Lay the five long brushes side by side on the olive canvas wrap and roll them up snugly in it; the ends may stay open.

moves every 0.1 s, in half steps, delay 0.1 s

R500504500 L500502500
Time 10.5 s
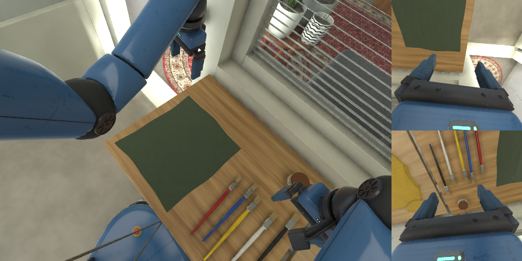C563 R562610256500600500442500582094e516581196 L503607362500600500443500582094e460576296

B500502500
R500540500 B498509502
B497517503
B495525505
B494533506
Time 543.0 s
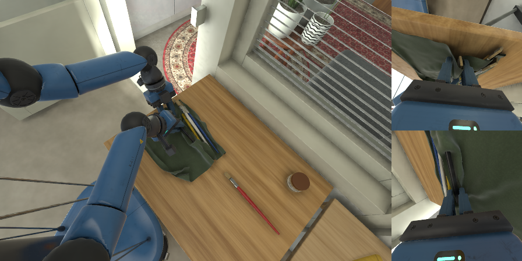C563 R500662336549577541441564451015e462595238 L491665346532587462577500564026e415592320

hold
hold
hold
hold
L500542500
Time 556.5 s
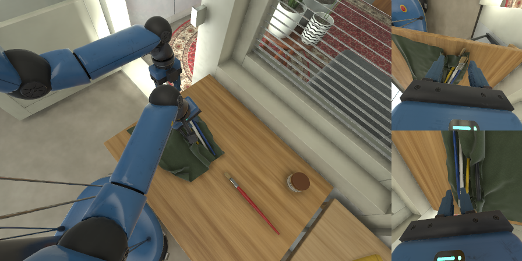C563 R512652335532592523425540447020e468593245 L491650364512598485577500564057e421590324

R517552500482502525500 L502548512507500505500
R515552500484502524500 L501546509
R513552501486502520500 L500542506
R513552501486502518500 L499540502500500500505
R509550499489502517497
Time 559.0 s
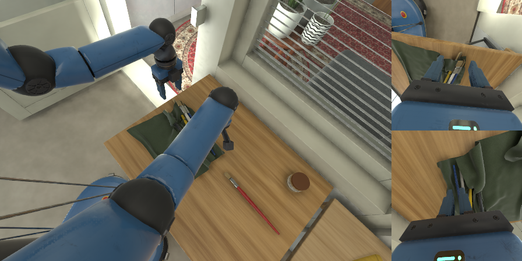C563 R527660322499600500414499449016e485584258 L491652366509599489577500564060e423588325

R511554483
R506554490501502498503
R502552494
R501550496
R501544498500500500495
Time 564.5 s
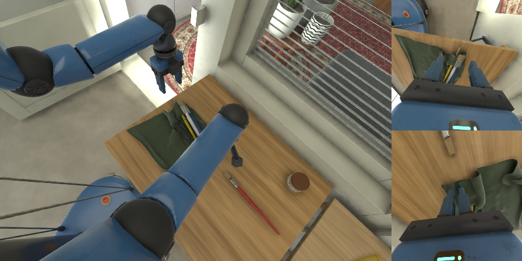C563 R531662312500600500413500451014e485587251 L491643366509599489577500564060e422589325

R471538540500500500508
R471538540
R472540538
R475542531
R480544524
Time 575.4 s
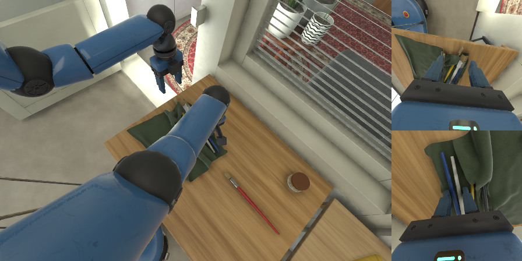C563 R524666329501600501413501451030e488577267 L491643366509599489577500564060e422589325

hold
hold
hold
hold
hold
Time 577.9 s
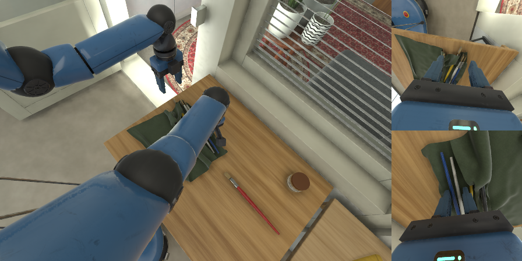C563 R523667328500600500413500451029e488577267 L491643366509599489577500564060e422589325

R500526500500500500509
R501528503
R504534506
R505538504
R505540504
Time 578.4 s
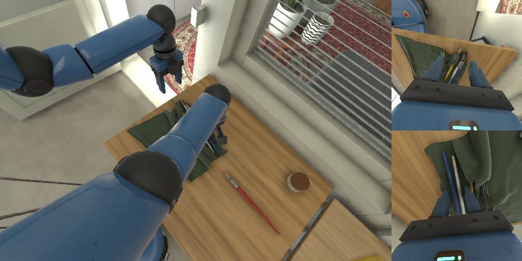C563 R524665329500600500413500451038e488577267 L491643366509599489577500564060e422589325

hold
R500542500
R498544499
R498546499
R500546500
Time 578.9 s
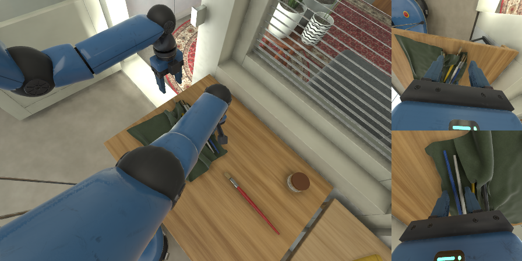C563 R524666330500600500413500451038e489576268 L491643366509599489577500564060e422589325

hold
hold
hold
hold
R497542497500498500488
R497544497500496500476
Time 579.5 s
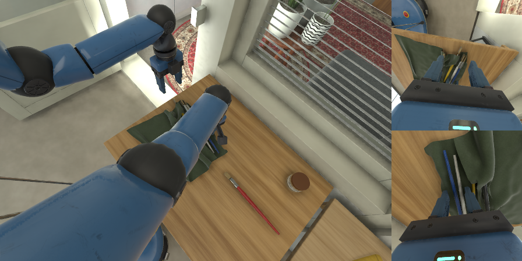C563 R524667330500600500413500450038e489575269 L491643366509599489577500564060e422589325

hold
hold
hold
hold
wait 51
R498536499
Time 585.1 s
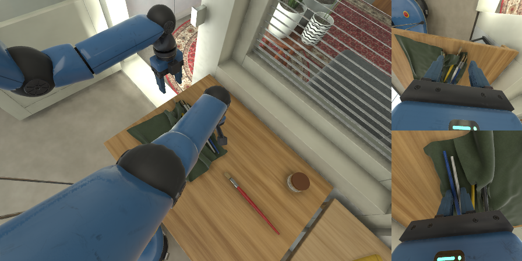C563 R524667329500600500414500449021e489575269 L491643366509599489577500564060e422589325

R500532500
R500530500
R500526500
R498522499
R498520499
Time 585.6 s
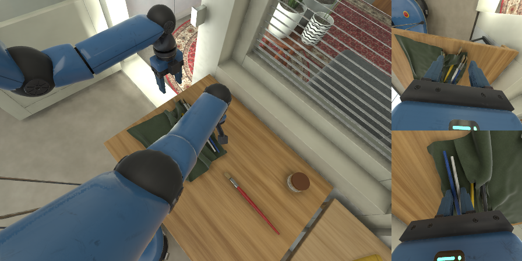C563 R524664329500600500414500449021e488577267 L491643366509599489577500564060e422589325

R500518500
R501518498
R501526498
R500534500
hold
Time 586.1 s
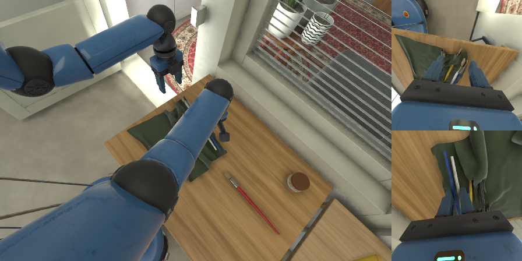C563 R524660329500600500414500449021e486580264 L491643366509599489577500564060e422589325

hold
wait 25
R503536493
R508532486
R513530477
R516528470500498500500
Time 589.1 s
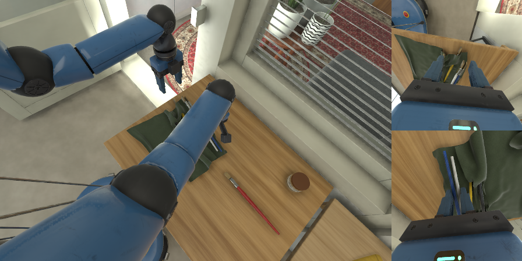C563 R525659327500600500414500449021e486581263 L491643367509599489577500564060e422589325

R518528464
R522528459500498500500
R527528453500498500500
R531528443500496500500
R531530433
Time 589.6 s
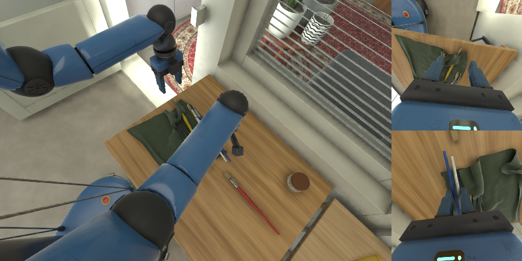C563 R532655316500600501415500447021e485586254 L491643366509599489577500564060e422589325

R533530427500496500500
R535530421500496500500
R537532418498496499500
R537536416498494499500
R539540417
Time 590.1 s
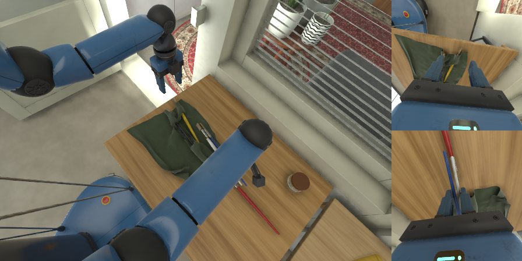C563 R541653295500600501417500444021e484591241 L491643366509599489577500564060e422589325

R537542416500496500500
R537542418500494500500
R534544425
R529546432498496499500
R525550437498496499500
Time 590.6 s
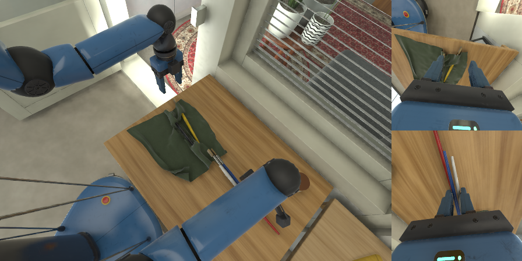C563 R551654273500600501420500440021e483593232 L491643366509599489577500564060e422589325

R523552442500496500500
R519554452500496500500
R516554459
R514554465498498499500
R511554468
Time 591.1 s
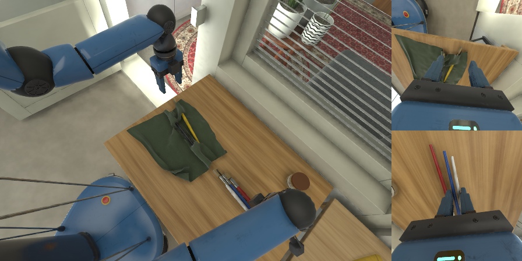C563 R557658259500600501422500438021e484594228 L491643366509599489577500564060e422589325

R510554476500498500500
R507556483
R505556487
R502556490
R500556494
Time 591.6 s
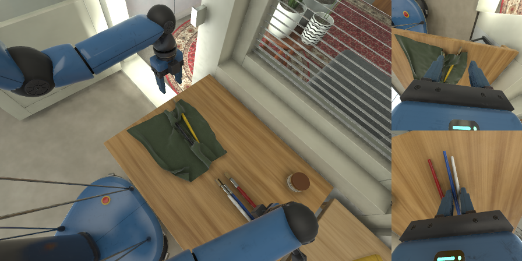C563 R559662253499600500423500437021e485594226 L491643366509599489577500564060e422589325

R501554496
R501552498
R501550498
R499548497
R500548500
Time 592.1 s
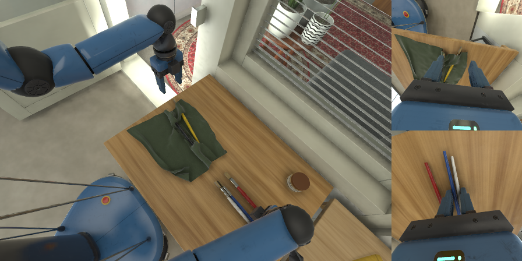C563 R559666252499600500423500437021e486593226 L491643366509599489577500564060e422589325

R500546500
R500544500
hold
hold
R500540500500498500500
hold
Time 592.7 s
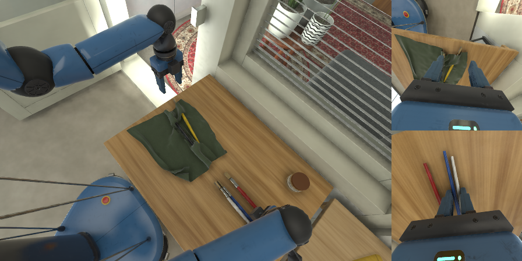C563 R559667252500600500423500437021e486593226 L491643366509599489577500564060e422589325

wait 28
R500542500
R500542500500500500515
R500542500500500500511
hold
R500542500
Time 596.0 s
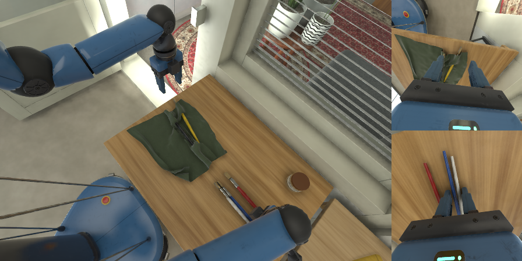C563 R559668252500600500423500436034e486593227 L491643366509599489577500564060e422589325

hold
hold
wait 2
R497532501 L498540499
R497524503 L497542497500500500503
R497518503 L495544496
